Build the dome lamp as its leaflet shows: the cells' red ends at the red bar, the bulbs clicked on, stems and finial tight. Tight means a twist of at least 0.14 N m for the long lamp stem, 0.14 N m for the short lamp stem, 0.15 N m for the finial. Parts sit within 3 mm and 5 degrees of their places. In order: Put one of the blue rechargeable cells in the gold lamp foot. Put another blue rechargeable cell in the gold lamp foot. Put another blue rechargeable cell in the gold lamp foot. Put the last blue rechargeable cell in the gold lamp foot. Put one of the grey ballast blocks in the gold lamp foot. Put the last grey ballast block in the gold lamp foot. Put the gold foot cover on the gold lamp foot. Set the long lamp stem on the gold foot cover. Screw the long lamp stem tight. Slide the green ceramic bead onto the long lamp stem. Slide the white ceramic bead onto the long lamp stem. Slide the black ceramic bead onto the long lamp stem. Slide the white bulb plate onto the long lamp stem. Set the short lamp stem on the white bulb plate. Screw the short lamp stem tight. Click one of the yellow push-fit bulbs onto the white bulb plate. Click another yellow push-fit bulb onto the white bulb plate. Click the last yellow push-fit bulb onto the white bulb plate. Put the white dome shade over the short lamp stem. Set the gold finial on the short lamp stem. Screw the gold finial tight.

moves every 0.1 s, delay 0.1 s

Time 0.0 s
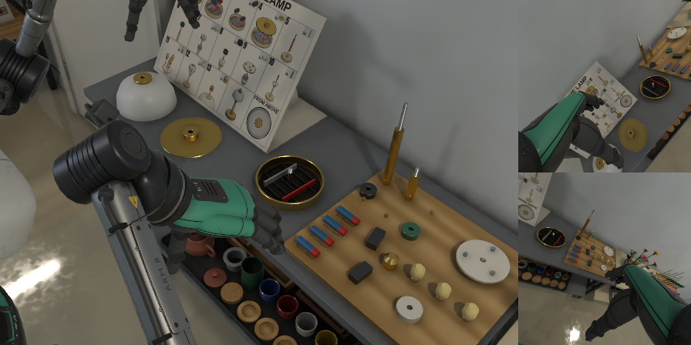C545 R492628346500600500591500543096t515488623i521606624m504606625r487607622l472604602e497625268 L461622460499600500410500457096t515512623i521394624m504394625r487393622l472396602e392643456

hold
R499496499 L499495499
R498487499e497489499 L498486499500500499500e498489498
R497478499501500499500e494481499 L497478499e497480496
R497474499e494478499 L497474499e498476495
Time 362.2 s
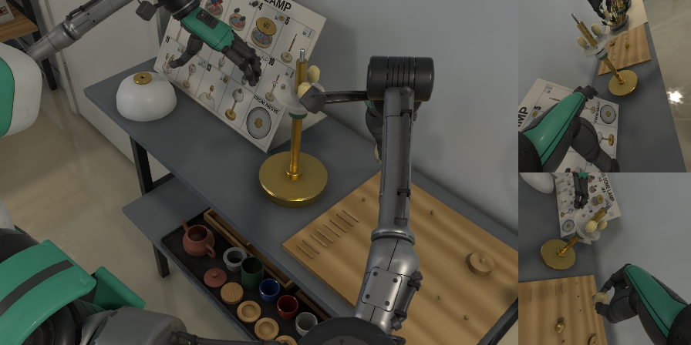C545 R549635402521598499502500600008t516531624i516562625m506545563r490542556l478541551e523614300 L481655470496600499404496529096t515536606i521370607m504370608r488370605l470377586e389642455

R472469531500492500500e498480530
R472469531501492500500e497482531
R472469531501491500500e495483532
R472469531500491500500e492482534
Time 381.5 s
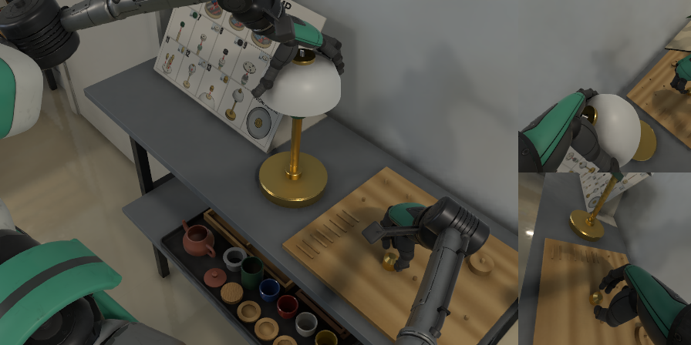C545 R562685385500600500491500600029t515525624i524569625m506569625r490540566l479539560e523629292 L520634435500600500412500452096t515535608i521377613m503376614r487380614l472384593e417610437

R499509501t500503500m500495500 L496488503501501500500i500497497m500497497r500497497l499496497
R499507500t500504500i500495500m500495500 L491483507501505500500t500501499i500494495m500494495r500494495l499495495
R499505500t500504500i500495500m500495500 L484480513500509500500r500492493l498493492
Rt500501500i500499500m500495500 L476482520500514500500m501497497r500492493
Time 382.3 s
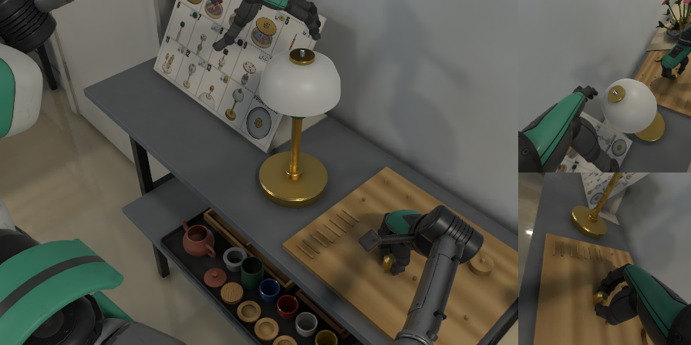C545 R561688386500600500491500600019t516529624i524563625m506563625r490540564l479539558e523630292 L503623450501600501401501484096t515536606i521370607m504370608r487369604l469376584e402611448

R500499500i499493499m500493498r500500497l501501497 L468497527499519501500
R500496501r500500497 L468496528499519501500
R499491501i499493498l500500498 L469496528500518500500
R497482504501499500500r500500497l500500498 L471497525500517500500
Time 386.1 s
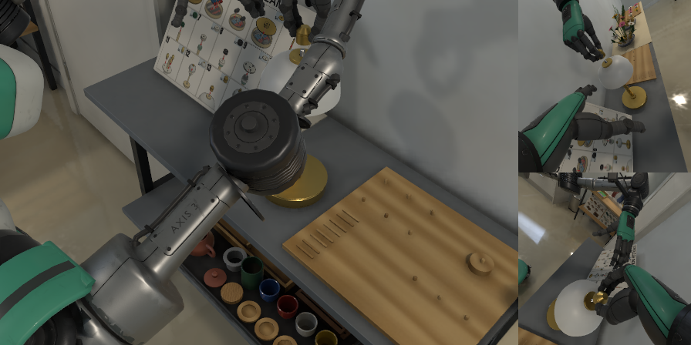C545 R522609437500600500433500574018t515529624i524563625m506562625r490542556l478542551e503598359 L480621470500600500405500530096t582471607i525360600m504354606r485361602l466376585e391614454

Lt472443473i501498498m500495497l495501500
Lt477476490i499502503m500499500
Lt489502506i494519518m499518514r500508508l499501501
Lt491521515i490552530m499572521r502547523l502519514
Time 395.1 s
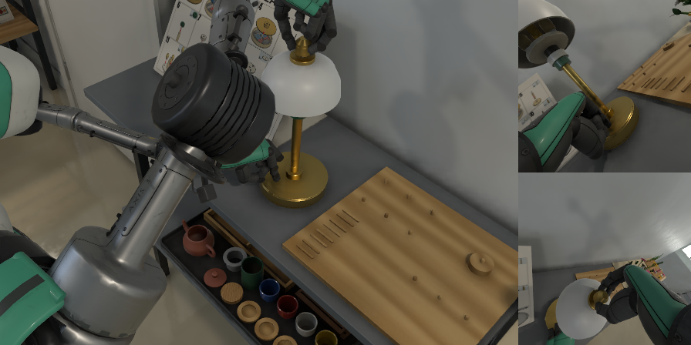C545 R521615437501600501599499490018t516531624i524564626m505563625r490543556l478542551e492583356 L511687433547586520421551467000t521456580i518451625m506456575r490460566l477461560e390658450

R499500502500496501500t500501500i500501500m500500501
R499499502499484501500t500499500m500501500 Li501510496
R500500502499464501500t500498500i500501500m500501500 Li501511496
R501500501499451501500t500497500i500500499m500501499e530500459
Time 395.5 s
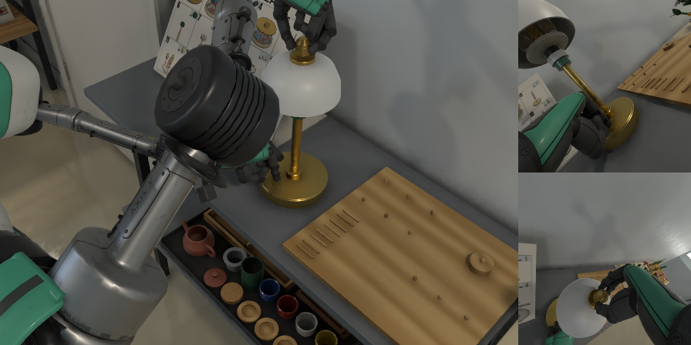C545 R520614437501600500600499500020t516531624i524567626m505565626r490543556l478542551e494583353 L511687433548586519421551467000t521456580i517451625m506456575r490460566l477461560e390658450

R502500501499447501500t500497500i500501499m500501499
R502501502500447501500 L500519502i502511496
R502501502500447501500e526521475 L500519502
R503500502500447501500i499499500m500499499
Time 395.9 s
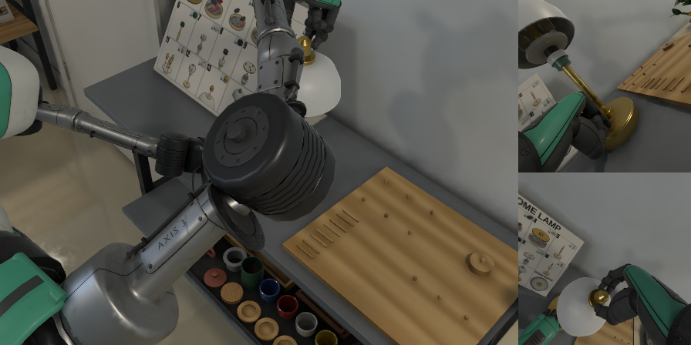C545 R520614437501600500564500577026t516527624i524568625m505568625r490543556l478542551e510588335 L511687433548586520421551467000t521456580i517451625m506456575r490460566l477461560e390658450

R503501502500447501500
R504501502500448501500e511523509 Li502510496
R504501502499448500500m501498499e502517522
R503501503499451500500e494514532
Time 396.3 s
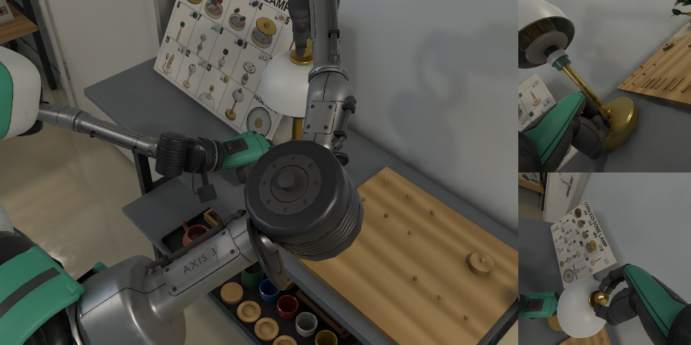C545 R521614437501600500500500600026t516527624i523568625m505567625r490543556l478542551e515596336 L511687433548586520421551467000t521456580i517452625m506456575r490460566l477461560e390658450

R502502503500458501500m500499500
R503502503499464501500
R503501502499473500500i501501500m500501501r500500501l500500501 Li501508497
R501502502499486500500
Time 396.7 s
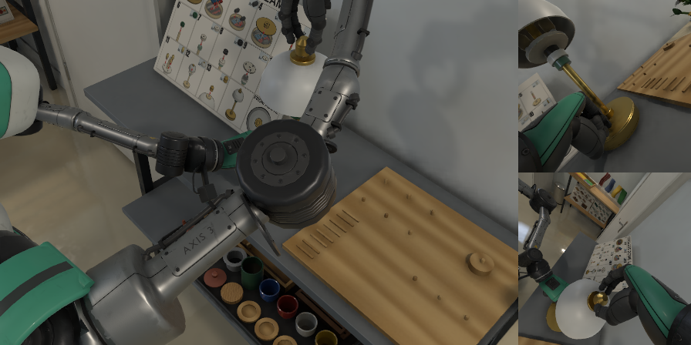C545 R521613437500600501439500580025t516527624i523568625m505566624r490543556l478542551e510601352 L511687433547586520421551467000t521456580i518452624m506456575r490460566l477461560e390658450

hold
Li501508497
hold
hold
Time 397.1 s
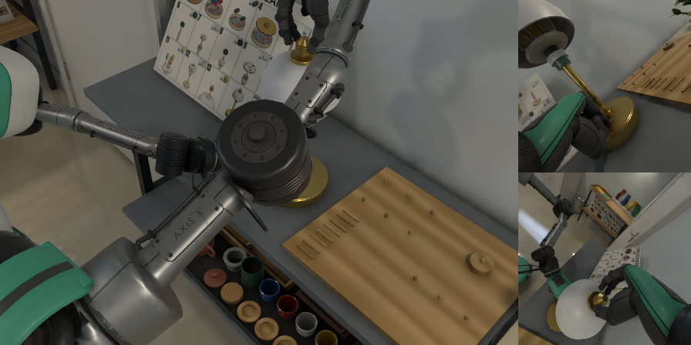C545 R521613437500600501430500571027t516526624i524569625m506567625r490543557l478542552e506601357 L511687433547586520421551467000t521456580i517452625m506456575r490460566l477461560e390658450

R502501502500500500500 Li501508497
hold
R503501502t499500500i500495500m500496500r500497509l501497508
R504502502500501500500
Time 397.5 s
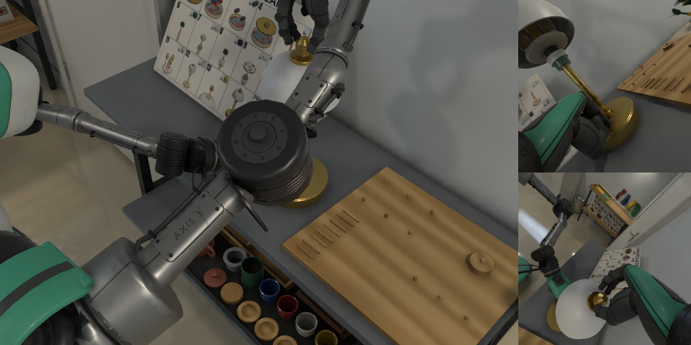C545 R521613437501600501430500571027t516526624i524568625m506567625r490543557l478542552e506601357 L511687433547586519421551467000t521456580i517452625m506456575r490460566l477461560e390658450

R504502502500502500500i500495500m500495500l501498506
R504502502500504500500i500495500m501495500
R504502501500509500500i500495500m501500500
R504502501500516500500t500502499i499499499m500499499
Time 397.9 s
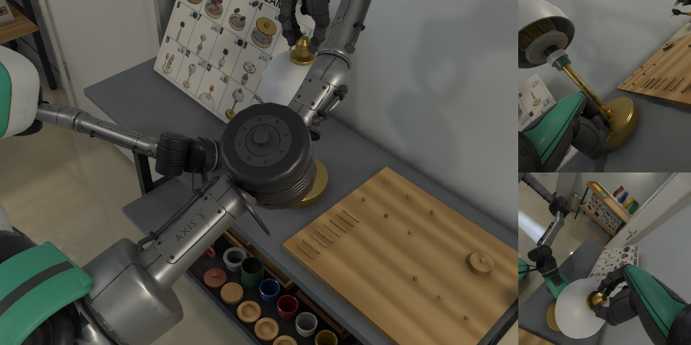C545 R521613437501600501434500575022t516526624i524563626m506563626r490540566l479539560e507601356 L511687433548586519421551467000t521456580i517452625m506456575r490460566l477461560e390658450

R504502500500527500500t500508498i499497498m499496498r500501499l500500499e518496466
R503502500500542500500t501514497i498494498m499492497r500500497l501500497e517491457
R502502500501552501500t501515497i499491498m500492497 Li501507497
R501502500501555501500t501513497m500491497r500500497e501481468
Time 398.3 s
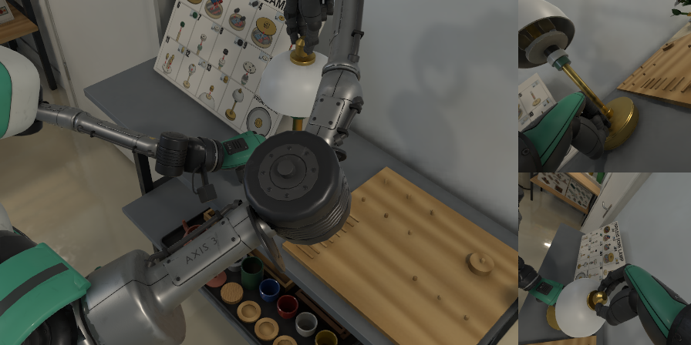C545 R522613437501600500477501597019t515529624i524563625m506564625r490540564l479539558e514599343 L511687433548586519421551467000t521456580i517452625m506456575r490460566l477461560e390658450

R500502500501555500500i498491497r500500497l501500497 Li501506497
R500502500501555500500i498491497
R500501501501556500500t503511497m500490496r500500497e477472509 Li500505498
R500501501500556499500r500501497l500500498 Li500504498
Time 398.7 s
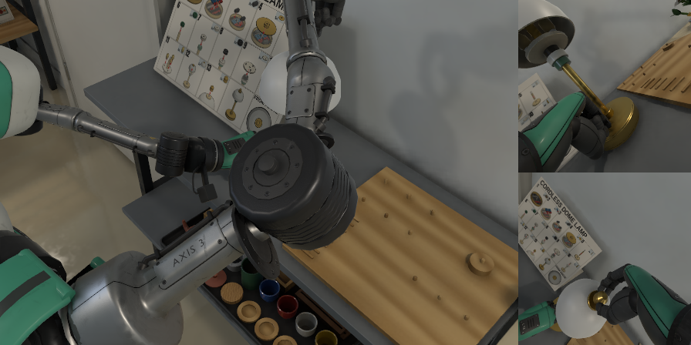C545 R521614437500600501556500583018t514530624i524563626m506564626r490540561l479539555e512590334 L511687433548586519421551467000t521456580i517452624m506456575r490460566l477461560e390658450

R500501501500556499500
R499501502500556499500e464488541 Li500503498
R499501502500554499500r500501498l500501498
R499500503500551500500 Li500502499
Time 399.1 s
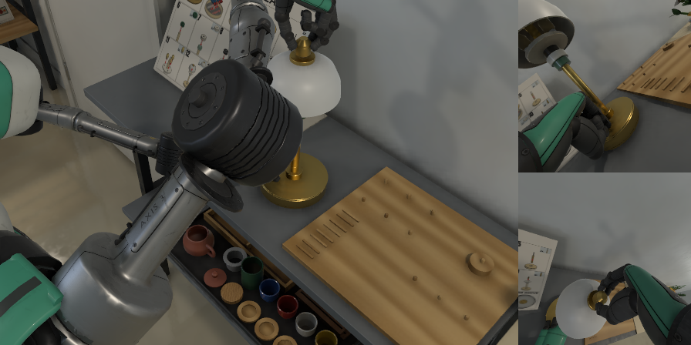C545 R521614437500600501600500504019t515530624i525563626m507564626r490541558l479539553e495582352 L511687433547586519421551467000t521456580i517452624m506456575r490460566l477461560e390658450

R499500503500545500500
R498501502500526499500r500501499l500501499 Li499501499
R498501502500509500500
Li499500500
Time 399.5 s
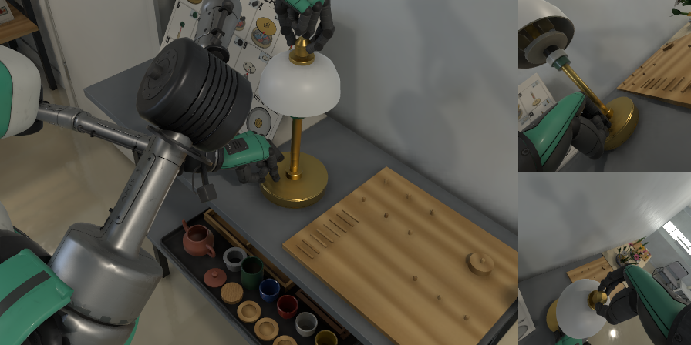C545 R520614437501600501593499463019t515530624i525563626m507564626r490542557l478541551e487587364 L511687433547586519421551467000t521456580i517452624m506456575r490460566l477461560e390658450

R499501502499500500500i498490497r499501499l500501500
Li499500500
hold
Li499501499
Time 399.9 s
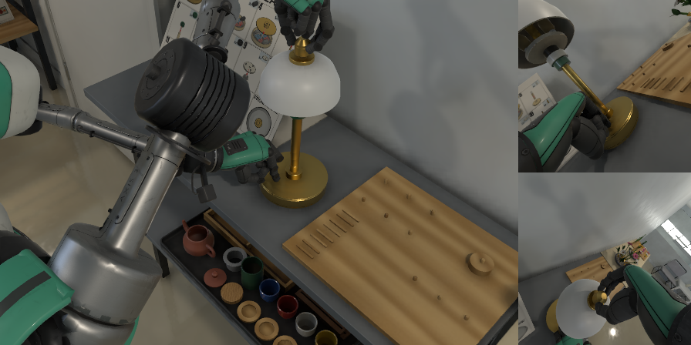C545 R520614437501600501593499463018t516530624i525564626m507564626r490543556l478542551e486587365 L511687433547586519421551467000t521456580i517450625m506456575r490460566l477461560e390658450

R502501502
Li499501499
R501501502500500500500
hold
R502501502
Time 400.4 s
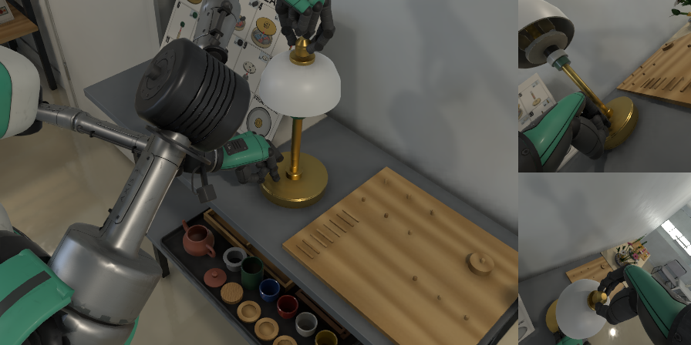C545 R521614437501600501593499463018t516530624i525563626m507563625r490543556l478542551e486587365 L511688433547586519421551467000t521456580i517451625m506456575r490460566l477461560e390658450

hold
Li499500499
hold
R502501502
Li499500499
Li499499500
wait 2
R500501502500497500500t501506498i499495498m500496498
R498501502499492501500t500499500i500499500m500499500 Li499499500
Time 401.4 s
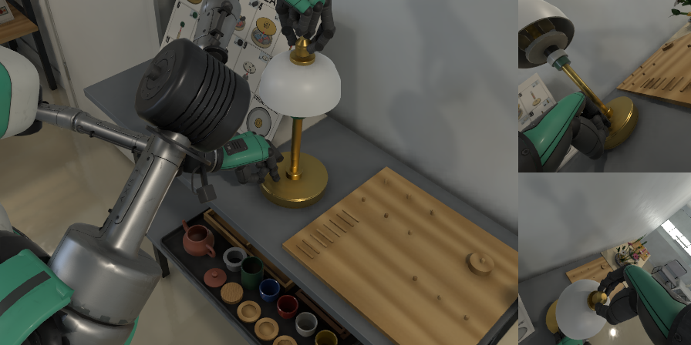C545 R521614437502600501593499464019t516530624i525563626m507563625r490543556l478542551e487587364 L511688433547586519421551467000t521456580i517450625m506456575r490460566l477461560e390658450

R499501502499476501500i500501500m500501500 Li499498500
R501501501499458501500t499497501i500501500m500501500
R502501500499450501500t499497500i499500499m500501499e534490451
R502502501499449501500t500497500i499500499m500502499
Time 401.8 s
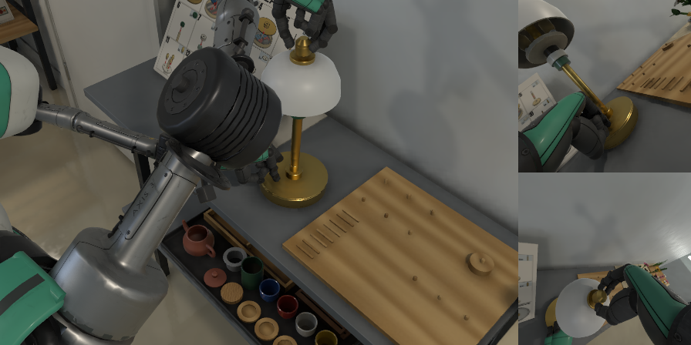C545 R520613437501600500599499517025t516527624i525568626m507566626r490543556l478542551e498582350 L511688433547586520421551467000t521456580i517450625m506456575r490460566l477461560e390658450

R502502502499449501500t500499499
R503502502500449501500e529515467 L502519503
R504502502500450501500
R504502502499450501500i500498500 Li499498500
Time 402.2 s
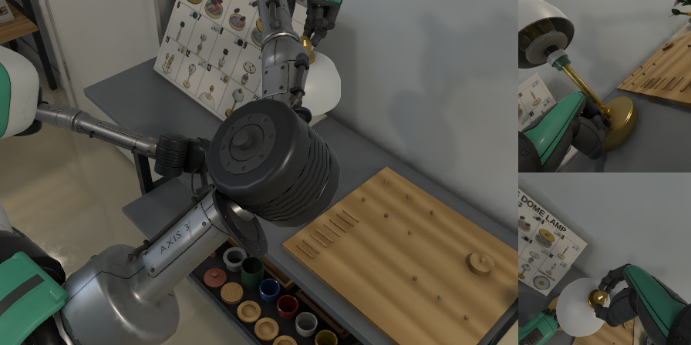C545 R520613437501600500567499575027t516526623i525568626m507569625r490543556l478542551e507586338 L511688433548586519421551467000t521456580i517450625m506456575r490460566l477461560e390658450

R505502502499449501500t500500501e517523495 Li499498500
R505503502500449501500m500498500e512522504 L501519503i499498500
R505502502500450501500m500498500e506521517
R506503503499451501500m500498500e497517530
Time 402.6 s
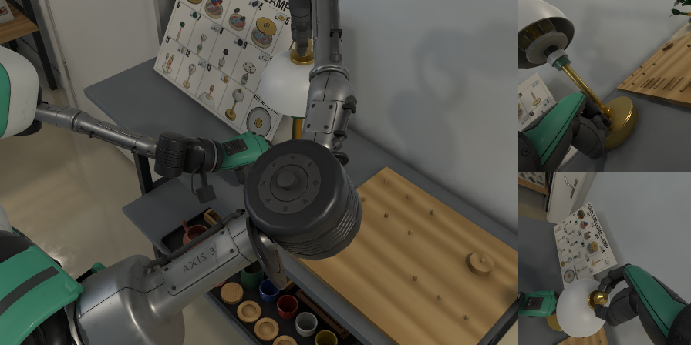C545 R521613437501600501497500600026t516526624i525567626m507568626r490543556l478542551e515596336 L511688433547586519421551467000t521456580i517449625m506456575r490460566l477461560e390658450

R505503504499457501500i500501500e489510534 L502519503
R504503503499464501500
R504502502499469500500m500501500r500500501
R503503502499479500500i500501500l500500501
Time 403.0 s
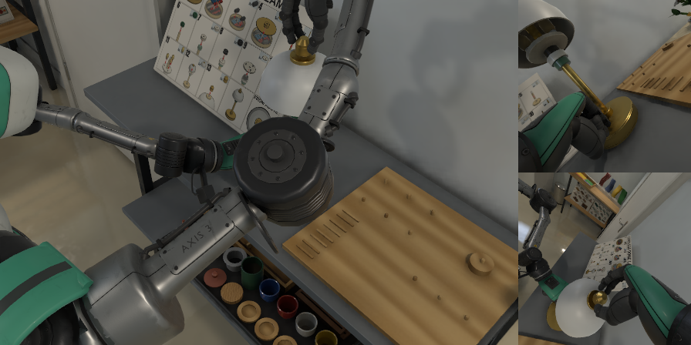C545 R522613437500600501440500580026t516526624i525567626m507567626r490543556l478542551e511601350 L511688433547586519421551467000t521456580i517449625m506456575r490460566l477461560e390658450

hold
Rr500498504l500500503
Ri499500500r500499504l501498505
Rr500500504l501499503
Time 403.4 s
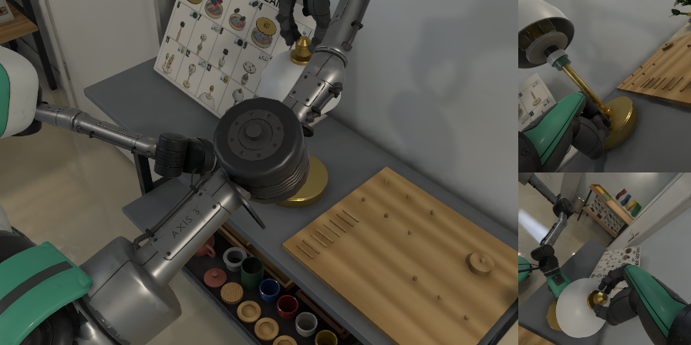C545 R522613437500600500430500571027t516526624i524568626m507568626r490541560l478541554e505601358 L511688433547586520421551467000t521456580i517449625m506456575r490460566l477461560e390658450

R503502503500500500500t499499500r500500504l501497504
Rr500500503
Rl501499503
Rr500500502
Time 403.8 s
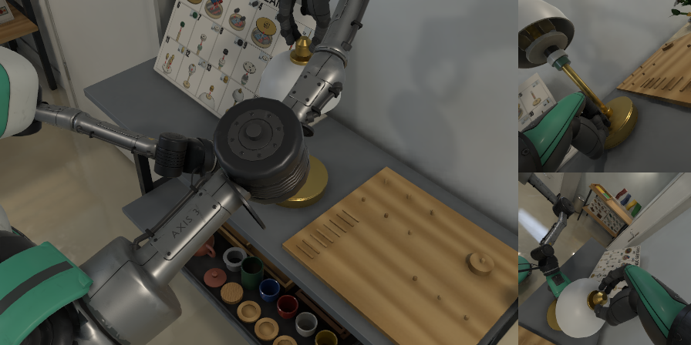C545 R522613437501600501430500571027t515526624i524568626m507568626r490541564l479539558e505601358 L511688433548586519421551467000t521456580i517449625m506456575r490460566l477461560e390658450

hold
Rt500505500i500495500m500495500r500499502l500500501
R504502502500501500500i500494500m500494500
R504502502500502500500t500505500i500494500
R504502502500504501500t500501499i500498499m500498499
R505502502500508501500t501507498i499496499m499496498r500500499l500501499
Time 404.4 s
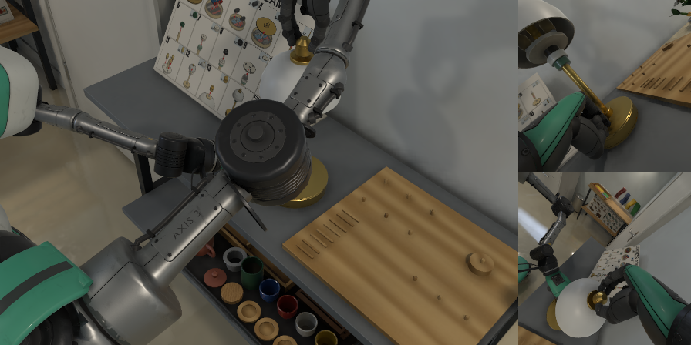C545 R522613437501600501432500573021t515528625i524564626m507565626r490540566l479539559e507601356 L511688433548586519421551467000t521456580i517449625m506456575r490460566l477461560e390658450

R504503501500515500500t501513496i499494498m499493497r500500497l501500497
R504502501500525500500t502516496i499491498m499492497 Li499499500
R504502501500539500500i499492497m500492497r500500497l501501497e517492459
R503502501501549500500i498491497r500500497l501501497
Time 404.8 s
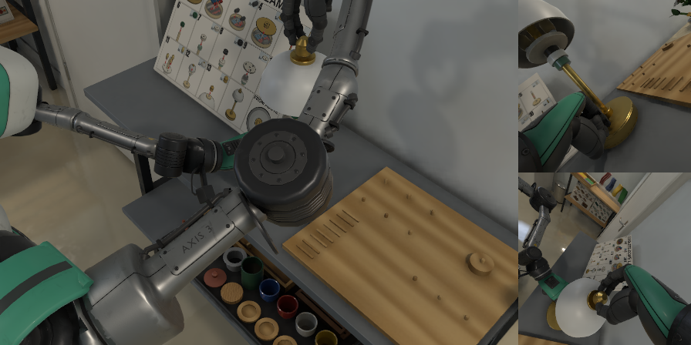C545 R522613437501600500456501590019t515531624i524564626m506564625r490540563l479539557e514600344 L511688433548586519421551467000t521456580i517449625m506456575r490460566l477461560e390658450

R502502500501554500500
R502502501501555501500m500491497r500500497l500500498
R502502501501555500500r500501497l500500498e486474493
R502502501501555500500
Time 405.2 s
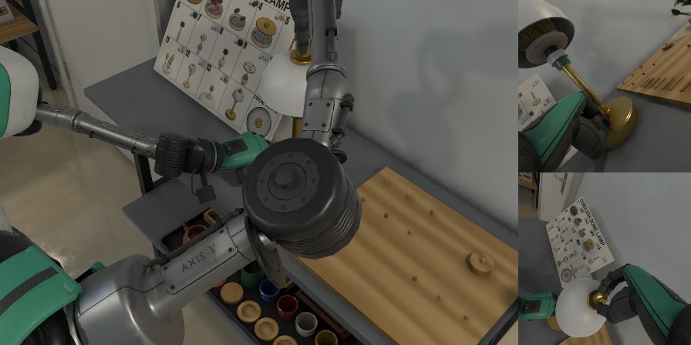C545 R521613437500600500524500597018t515531624i524564625m506565626r490540560l479540554e514594335 L511688433548586519421551467000t521456580i517449625m506456575r490460566l477461560e390658450

R501502501501556500500r500501497l500501498e473473519
R501502502500556499500
R502502502500556499500 Li499499500
R501501502500555500500t501513496r500501499l500501499e464496546
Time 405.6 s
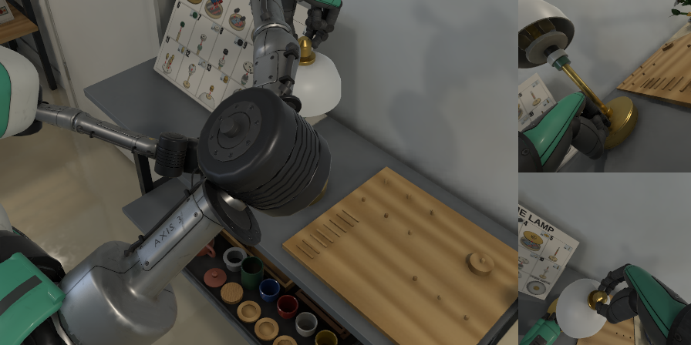C545 R521614437500600501592499538019t515531624i524565626m507565626r490541557l478541552e500583346 L511688433548586519421551467000t521456580i517449625m506456575r490460566l477461560e390658450

R501501502500552500500
R501501503499547499500
R501501502499530500500
R500501501500512500500
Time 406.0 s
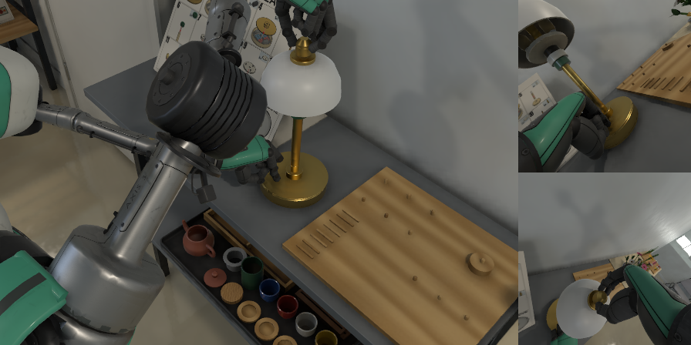C545 R521614438500600501596500473019t515531624i524564626m507564626r490542556l478542551e489586362 L511688433548586519421551467000t521456580i517449625m506456575r490460566l477461560e390658450

hold
R501501501499500500500
hold
hold
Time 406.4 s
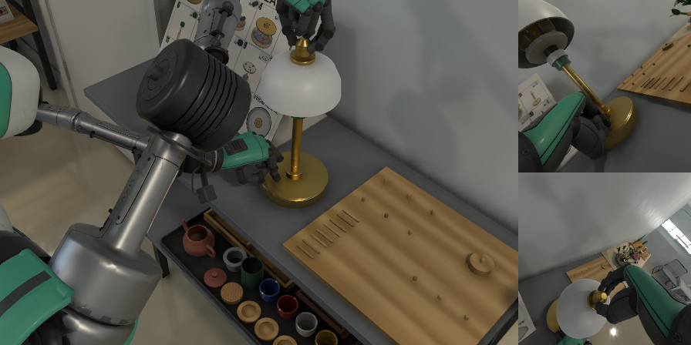C545 R521614438501600501593500463019t516531624i524564626m507564626r490542556l478542551e486588365 L511688433548586519421551467000t521456580i517449625m506456575r490460566l477461560e390658450

R502501502
hold
hold
R502502501
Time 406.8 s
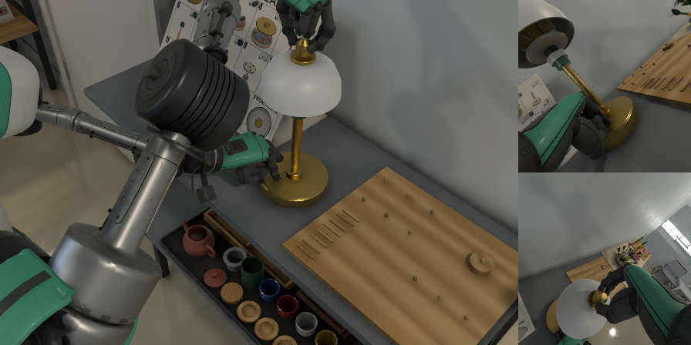C545 R521614438501600501593499463019t516531624i524564626m507564626r490542556l478542551e486588366 L511688433548586519421551467000t521456580i517449625m506456575r490460566l477461560e390658450

Rt500512496m499492496r500501499
R501501502500498500500t500505499i499496499m500496499
R500501502500495500500t500501500i500501500m500501500r500499500
R501501501499481501500t500499500m500501500r500499500
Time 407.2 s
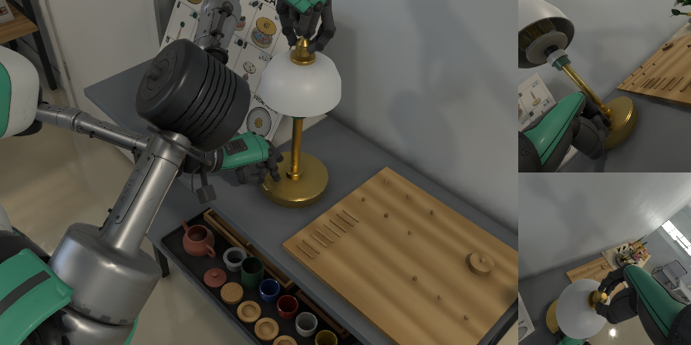C545 R521614438501600501593499464019t516530624i524564626m506564625r490543556l478542551e487587365 L511688433548586519421551467000t521456580i517449625m506456575r490460566l477461560e390658450

R502502501499463501500t500498500i500501500m500502500
R503502500499452501500t500497500i500501500m500502500e533488453
R503502501499449501500t500497500i500502500m500503500
R503502502499449501500
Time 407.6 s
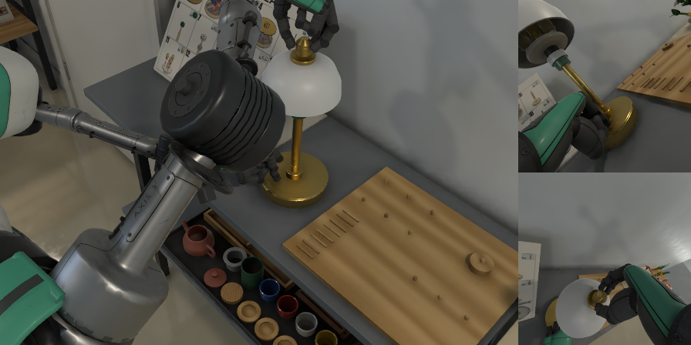C545 R521614437501600500599499511024t516529624i524568626m506567626r490542556l478542551e497583351 L511688433548586520421551467000t521456580i517449625m506456575r490460566l477461560e390658450

R504502502499450501500i499501499m500501500e529513465
R504502502499450501500i500500499e525517473
R504502502500449501500e523522482 Li499500499
R505503502500449502500e519524490
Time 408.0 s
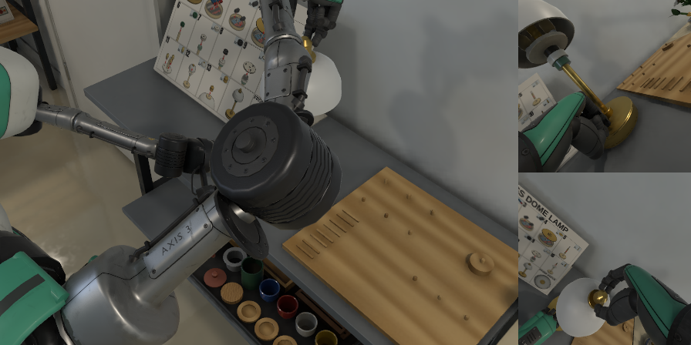C545 R521613437501600500564499577028t516527624i524569625m506569626r490542556l478542551e509588337 L511688433548586519421551467000t521456580i517449625m506456575r490460566l477461560e390658450

R506503503499450502500
R506502503499450501500
R505503503499450501500i500499500r500500501l500500501 Li500500499
R504503503500456501500r500498503l500499504
